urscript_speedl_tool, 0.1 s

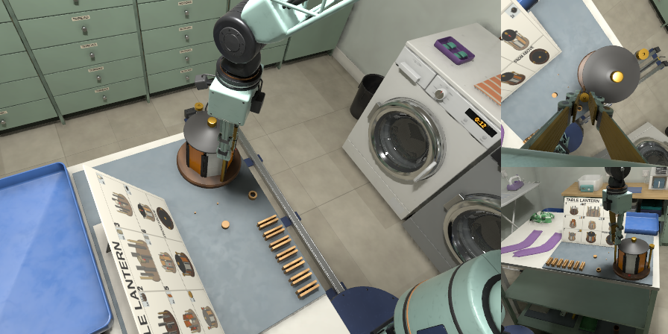R 39 677 519, -1 100 0, 29 0 96, 22. Camera 1686, 12 82 56, 99 -15 0

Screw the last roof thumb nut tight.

speedl(in_tool([0.001, 0.000, 0.005, -0.01, 0.01, -1.25]), a=5)
rq_move(200)
